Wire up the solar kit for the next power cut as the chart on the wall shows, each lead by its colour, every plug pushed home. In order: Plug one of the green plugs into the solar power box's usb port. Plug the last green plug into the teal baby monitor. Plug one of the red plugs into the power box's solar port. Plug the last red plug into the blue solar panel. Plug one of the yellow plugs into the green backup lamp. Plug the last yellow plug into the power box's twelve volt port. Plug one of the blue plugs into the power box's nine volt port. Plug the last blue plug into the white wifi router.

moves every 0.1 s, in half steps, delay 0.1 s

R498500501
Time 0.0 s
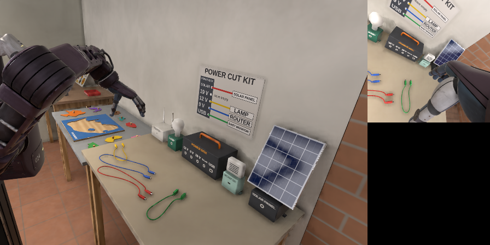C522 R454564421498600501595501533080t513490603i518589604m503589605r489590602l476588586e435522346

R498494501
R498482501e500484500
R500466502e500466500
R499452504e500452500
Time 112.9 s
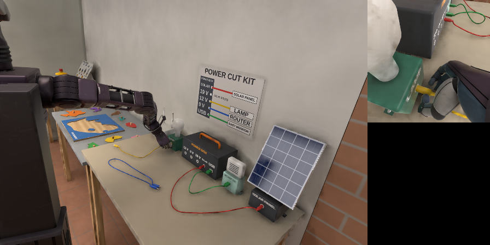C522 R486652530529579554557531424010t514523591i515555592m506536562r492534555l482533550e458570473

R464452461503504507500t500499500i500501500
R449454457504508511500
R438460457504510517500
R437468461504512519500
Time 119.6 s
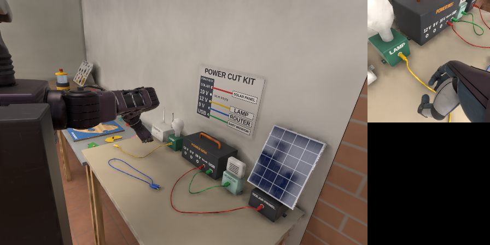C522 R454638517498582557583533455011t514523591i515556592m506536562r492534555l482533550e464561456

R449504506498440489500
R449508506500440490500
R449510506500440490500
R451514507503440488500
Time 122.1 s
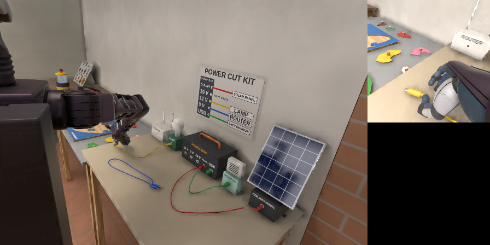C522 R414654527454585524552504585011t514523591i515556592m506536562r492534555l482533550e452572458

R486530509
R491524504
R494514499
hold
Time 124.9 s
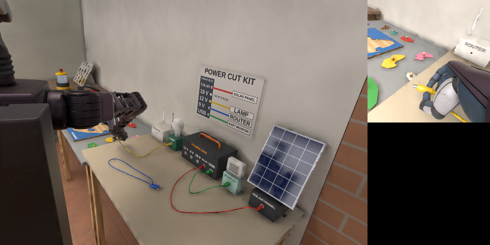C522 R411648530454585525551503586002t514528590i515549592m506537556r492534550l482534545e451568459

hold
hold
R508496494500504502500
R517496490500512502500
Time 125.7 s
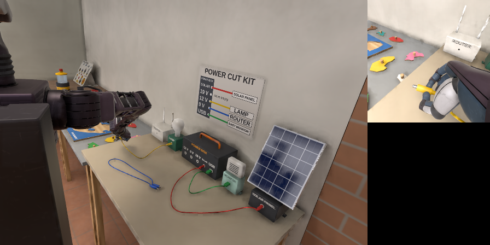C522 R418646527456584531563505577002t515527591i516548592m506537556r492534550l482534545e455567458

R576486465496550507500t500504498i500496498r500501499
R583486462496556507500t500505498m500500499l500501499
R590484460496558507500t501506498i501495497r500501498
R590484460496560507500m500500498l500501498
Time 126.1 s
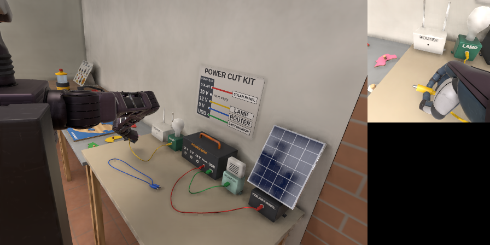C522 R433644521465583543585510551002t514528590i515548592m506537555r492535550l482534545e464565455

R592486460496562507500t501507497i501494496r500501498e538486480
R590492460498562508500m500500498
R590498460500562508500
R590504460500562508500
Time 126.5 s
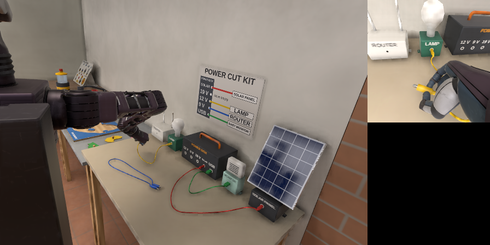C522 R451642513480582553598516513001t515528590i515547591m506537553r492536548l482535543e472563451

R590508460500560508500
R589510462502560509500t501506497i501495497
R589514462504560507500t501504499i501497499
R587516463504560507500t500503499m500500501
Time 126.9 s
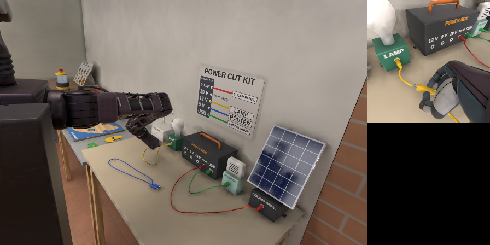C522 R469643506498581558594522473001t515528590i515548591m506537553r492536548l482535543e478564447

R587518463504560507500r500499501l500500501
R586518465504558507500m500500502
R578516465505554505500t500504498i500496498
R570514471503548505500i500495498e503504495
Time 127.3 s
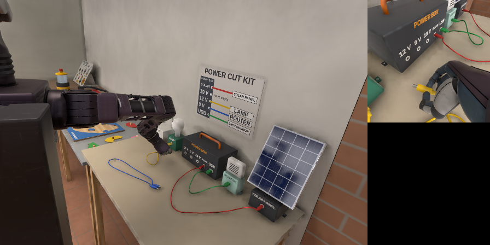C522 R486647500517580558575528440002t515528591i516548592m506537554r492535548l482535544e482565443

R565514487503536505500t501505497i501494497m500500499r500501499l500500499
R559518502501526502500t501505498i501495498
R549518512502514500500i501495497
R537514517500506500500t501506498i501494497
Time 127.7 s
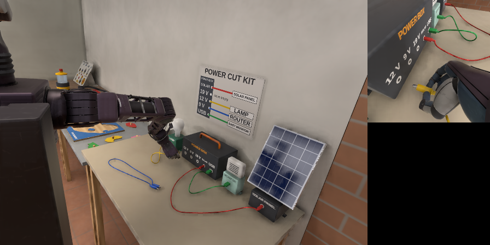C522 R499651498528579554558531424002t515528590i516547592m506537554r492536548l481535543e482567443

R520506513t501507497i501494496m500501499
R507502504500500500500t501506497i501495497r499500499
R499498498t500504498i500497498
Rt500503499i500498499m500499501r500499501l501500501
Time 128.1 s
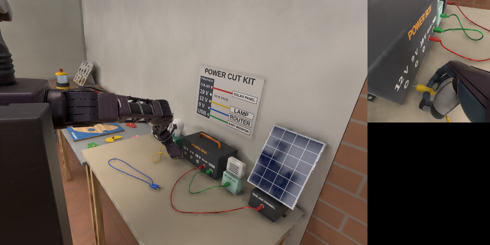C522 R503653500529580553557531424002t515528590i516547591m506538553r491536547l481535543e479570444

Rm500499502
Rr500499502l501499502
R500498500500498502500m500500502
R503500503497496505500
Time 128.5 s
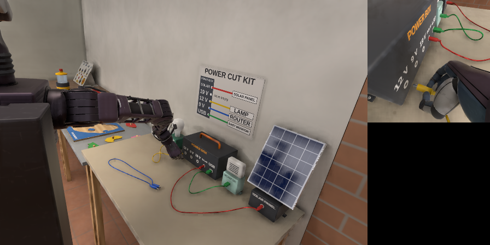C522 R503652500528580554557531424002t515528591i515548592m506537555r492535549l482534545e479570444

R505500505494494509500
R507502506494494509500
R505500503496496507500
hold
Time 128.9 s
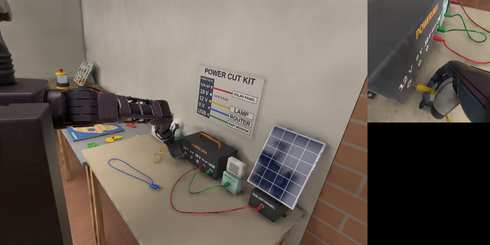C522 R504653502522583551558531425002t515528591i515548592m506537556r491535549l482534545e478571445

R498498500500498502500
hold
R499498498
hold
R500498498495502503500
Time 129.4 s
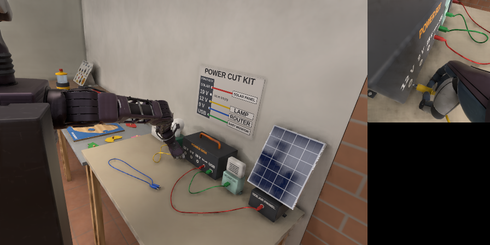C522 R504653502521583551558532425002t515528591i515548592m506537556r491535549l482534545e478571445

R500498500493502504500
R503498503495502505500
R505498503
R509496504
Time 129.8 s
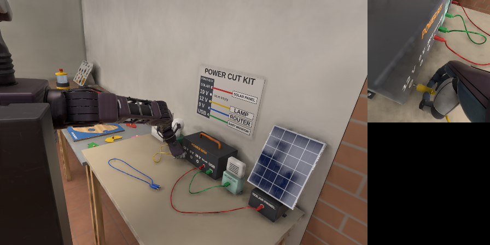C522 R505653502519586548556531423002t515528591i515548592m506537556r491535549l482534545e476572446

R507496504
R504498501
Ri501496498
Rt501504499
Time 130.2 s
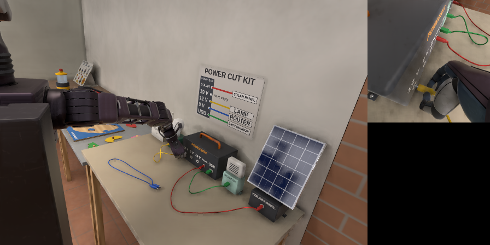C522 R506653503519586548556531423002t514528590i515548592m506537556r491535549l482534545e475573446

R500498500t501505498i501495497m500500499l500500499
Ri501494497m500500498r500501499l500501499
R500498500t503511495i502489494m500500499
Rt504518489i504483489
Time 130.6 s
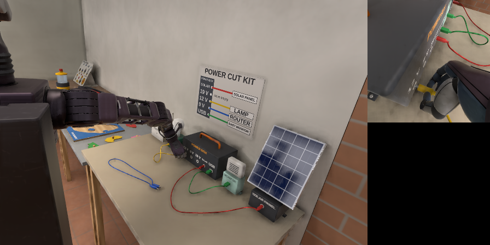C522 R506653503519586548556531423002t514528590i515548591m506537555r491535549l482534544e475573446

R502498500t505523485i505480485
Rm500500499r500500499l500500499
Ri505480484
hold
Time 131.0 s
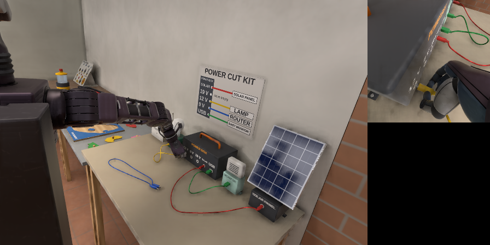C522 R506653503519586548556531423001t514529590i515547591m506537554r491536548l482535544e475573446

R504498499
hold
R505496503
R508496508
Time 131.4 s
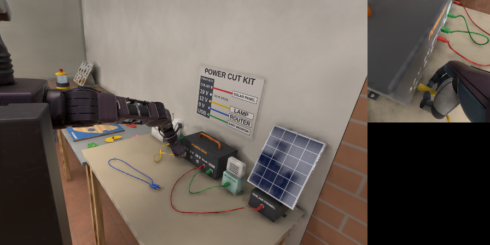C522 R506653504519586548556531423000t514529590i515547591m506537553r491536548l482535543e474573447

R511496513
R513496515
R511496513
hold
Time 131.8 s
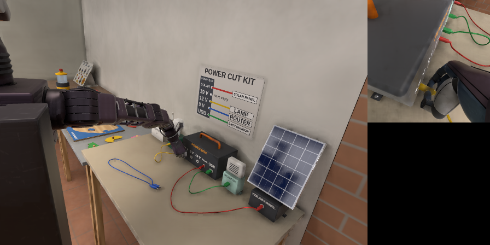C522 R507653505519586548556531423000t514530589i515548591m506537553r491536548l482535543e470576448

R507498506
R502498500
R499498496
R496498491
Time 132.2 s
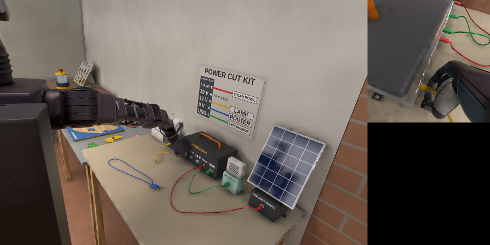C522 R507653505519586548556531423000t513530589i515548592m506537553r491536548l482535543e470576448

R496498491
hold
hold
Rt503522485i505479484m500501499r500501499
R497498493
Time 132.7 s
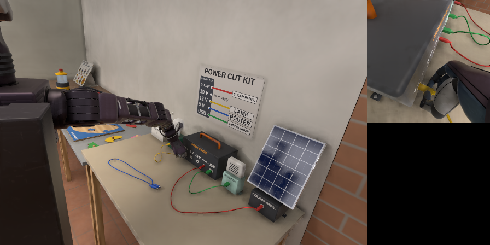C522 R507653505519586548556531423000t515530590i515548591m506537553r491536548l482535543e474574447

hold
hold
Rt503518489i504483489
Rt501507497i501494497
Rt500499500i500501500
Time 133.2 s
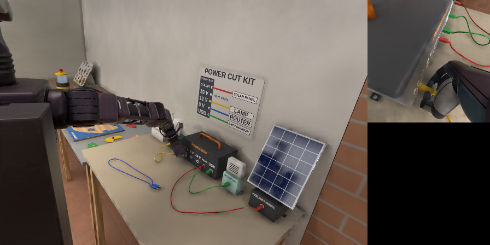C522 R507653504519586548556531423001t514529590i515547592m506538553r492537547l482535543e474574447

Rt500497500i500503500
Rt500495500i499505500
Rt500494500i499508499m500499504r500498502l500500501
Ri499506500m500500505r500499503l500498505
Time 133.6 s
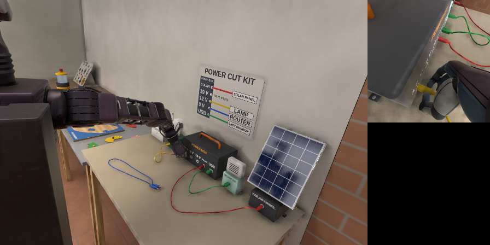C522 R507653504519586548556531423007t514525591i515551592m506538553r492536547l482535543e474574447

Rt500499500i500503500m500500505r500498506l500499503
Rm499500505r500499503
Rr500498503l501499502
Rm500499504r500499503l501499503
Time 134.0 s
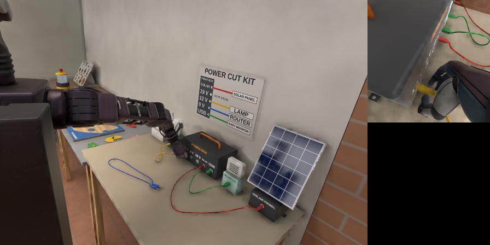C522 R507653504519586548556531423011t514523591i515556592m505538559r492534552l481534546e474574447

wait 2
Rr500501501l500500501
hold
R497496497
hold
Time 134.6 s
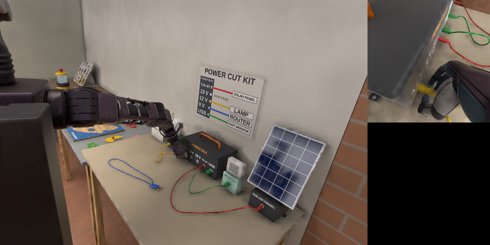C522 R507653504519586548556531423010t514523591i515556592m506537562r492534555l482533550e474574447

hold
hold
R494486490
R488472483
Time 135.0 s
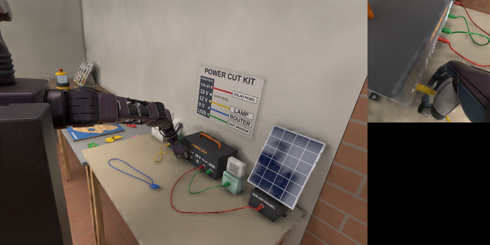C522 R507653504519586548556531423010t514523591i515556592m506537562r492534555l482533550e474573447

R478456470500498500500
R468450462502496500500
R449452455506490501500
R435460454509486504500t500499500i499501500
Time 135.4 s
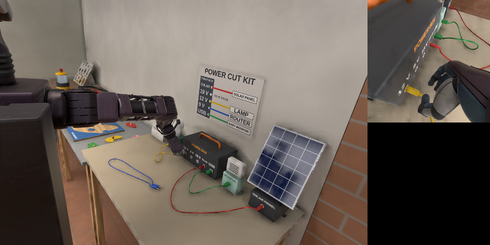C522 R502645498518585549558532425010t514523591i515556592m506537562r492534555l482533550e483565442

R434468456509486504500
R443476462508488502500i500501500
R455484471504490501500
R468488480503492503500
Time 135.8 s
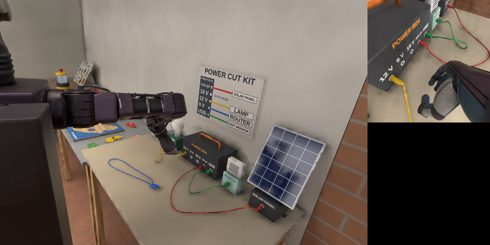C522 R491639490512582556564537432011t514522591i514557592m506537562r492534555l482533550e492559434

hold
R493496496
hold
hold
hold
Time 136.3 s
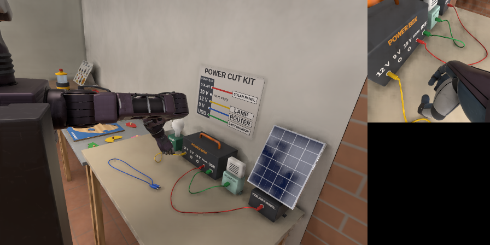C522 R488638489510582557565538434012t514522591i515557592m506537562r492534555l482533550e494558431

hold
R498500500
hold
hold
R500500500
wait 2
R496500493500504500500
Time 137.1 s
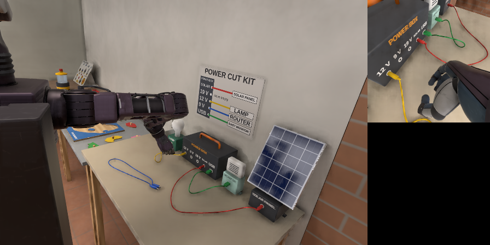C522 R488638489510582557565538434012t514522591i515557592m506537562r492534555l482533550e494558432

R493498488500512500500
R488498481501520502500
R485500478503528507500
R483502469502536509500
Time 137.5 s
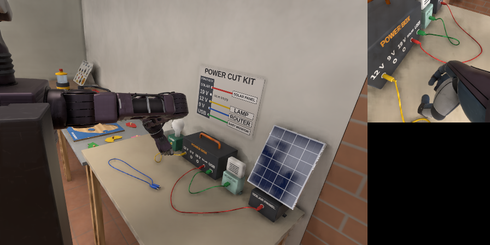C522 R487638486514582556558539429012t514522591i515557592m506537562r492534555l482533550e494559432

R480500462502542509500
R475500457504548509500
R474500453504554509500
R473502450500556508500
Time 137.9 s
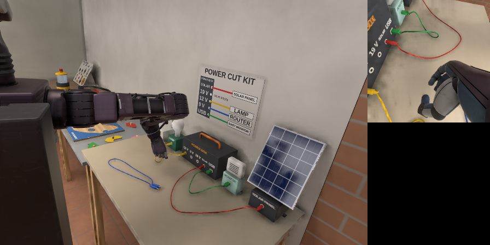C522 R483638479525581552532544416012t514522591i515557592m506537562r492534555l482533550e494559431

R469504448496556507500e500496502
R466512443488556505500
R464518442483554502500e488500518
R463524438476550498500
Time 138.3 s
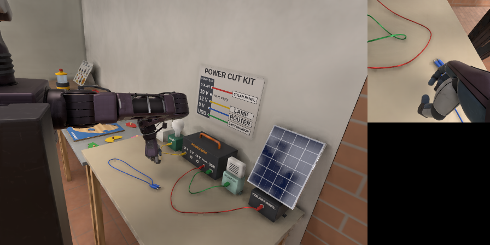C522 R478640469539585537497541409012t514522591i515557592m506537562r492534555l482533550e494558431

R463528440470546497500e471506536
R466532443466538496500
R471530450468532495500e465514537
R477528458470524495500
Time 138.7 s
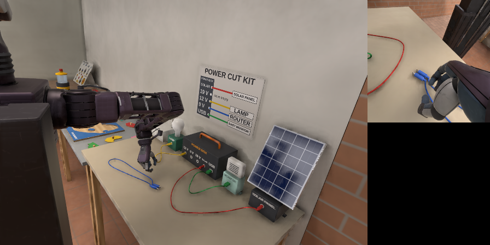C522 R471646457548588507471524407012t514522591i515557592m506537562r492534555l482533550e489560437

R482522465476518496500
R486518472482514498500
R488510481488510499500e487508513
R492504490
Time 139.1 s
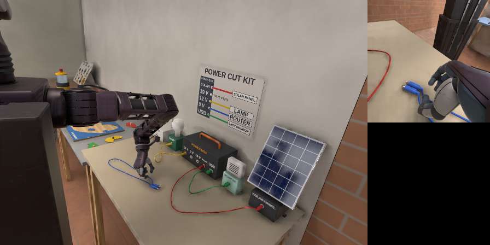C522 R468650450550586488460511409012t514522591i515557592m506537562r492534555l482533550e484564441

R497500497
hold
hold
hold
R511506496498500500500
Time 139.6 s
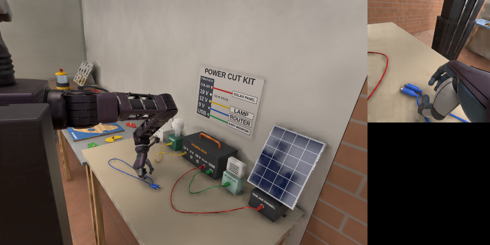C522 R468650449549586486459509409012t514522591i515557592m506537562r492534555l482533550e483564443

R526512494496500499500
R539520493492498500500
R543524492492498500500
R532528493494498501500
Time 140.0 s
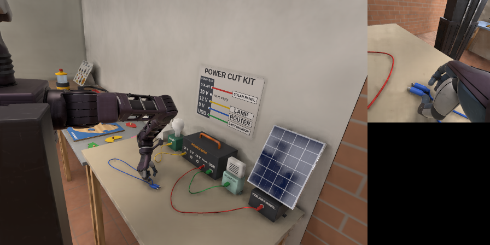C522 R474653448550585483459505409012t514522591i515557592m506537562r492534555l482533550e483565442

R517526496
R506522501
R503516507
R504514511
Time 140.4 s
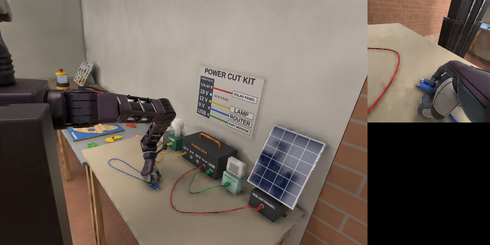C522 R477658448549585482460504408012t514522591i515557592m506537562r492534555l482533550e481569443

R505514514
R503514507i499502502
R500514502i498504504
R498514500
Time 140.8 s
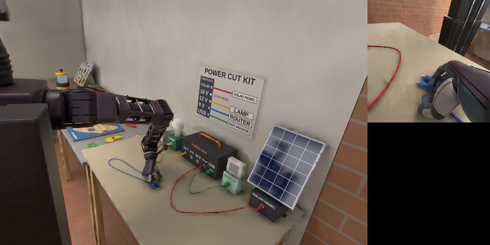C522 R478659449549585481460503409010t514522591i516554588m506537562r492534555l482533550e479570444

Ri497506506
hold
Ri496508507
Ri496509508
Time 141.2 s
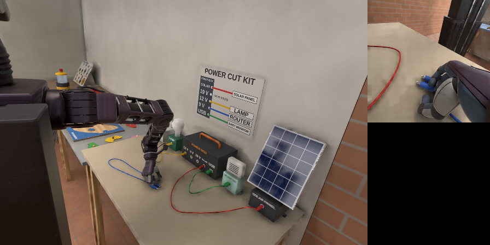C522 R478659449549585481460503408010t514522591i516553588m506537562r492534555l482533550e480571444

R497506503i496510508
R497492503i495511508
R490474508i495512508e505474503
R479456511e499460512
